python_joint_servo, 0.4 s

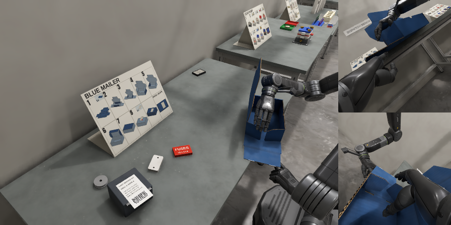R joints 41 11 -49 97 80 -72 -48, 356 112 851, -8 33 -94, -24 91 34, 96, tips 15 -12 123, 21 105 124, 4 106 125, -12 107 122, -28 101 104. L joints 32 59 -123 106 -90 -80 138, 238 214 681, 65 -30 -70, -65 26 -71, 0, tips 32 -78 95, 27 -145 95, 5 -40 64, -9 -38 59, -22 -38 55. Torso joints 268. Base. Camera 198 1049 1550, 48 -64 -60, -79 -61 1
right.servo_j([0.722, 0.199, -0.854, 1.693, 1.392, -1.265, -0.838])
right.gripper.move(0.096)
right.move_thumb(0.015, -0.012, 0.123)
right.move_index(0.021, 0.105, 0.124)
right.move_middle(0.004, 0.106, 0.125)
right.move_ring(-0.012, 0.107, 0.122)
right.move_little(-0.028, 0.101, 0.104)
left.servo_j([0.560, 1.024, -2.149, 1.844, -1.577, -1.401, 2.405])
left.gripper.move(0.000)
left.move_thumb(0.032, -0.078, 0.095)
left.move_index(0.027, -0.145, 0.095)
left.move_middle(0.005, -0.040, 0.064)
left.move_ring(-0.009, -0.038, 0.059)
left.move_little(-0.022, -0.038, 0.055)
torso.move(0.268)
base.move(0.000, 0.000, 0.000)

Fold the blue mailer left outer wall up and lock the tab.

right.servo_j([0.713, 0.208, -0.861, 1.707, 1.410, -1.280, -0.861])
right.move_thumb(0.015, -0.012, 0.124)
right.move_index(0.021, 0.105, 0.125)
right.move_little(-0.028, 0.104, 0.102)
left.move_index(0.027, -0.146, 0.093)
left.move_middle(0.005, -0.040, 0.063)
left.move_ring(-0.010, -0.038, 0.058)
left.move_little(-0.022, -0.037, 0.055)
